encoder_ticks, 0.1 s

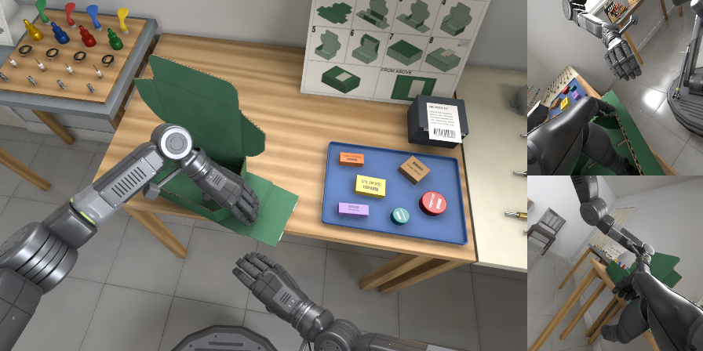R joints 58 67 -112 127 -79 -29 129, 328 -106 807, 40 50 -77, 48 60 63, 60, tips 14 9 125, 21 84 125, 4 85 125, -12 85 121, -28 87 110. L joints 64 7 -60 58 92 -84 -77, 487 -45 817, -3 -6 -100, 47 88 -7, 96, tips 15 13 123, 21 -103 125, 5 -108 125, -13 -107 122, -29 -105 102. Torso joints 269. Base. Camera 213 -151 1528, 46 3 -89, 4 -100 -1
2711,2811,774,3490,1145,1721,3521,60,14,9,125,21,84,125,4,85,125,-12,85,121,-28,87,110,2780,2123,1362,2703,3092,1096,1172,96,15,13,123,21,-103,125,5,-108,125,-13,-107,122,-29,-105,102,269,0,0,2048

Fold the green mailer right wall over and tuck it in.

2672,2765,723,3343,840,1585,3790,60,15,9,125,21,84,126,4,85,125,-12,85,121,-28,87,110,2773,2124,1377,2686,3113,1090,1151,96,16,12,123,21,-106,124,4,-107,125,-13,-107,122,-29,-105,102,269,0,0,2048
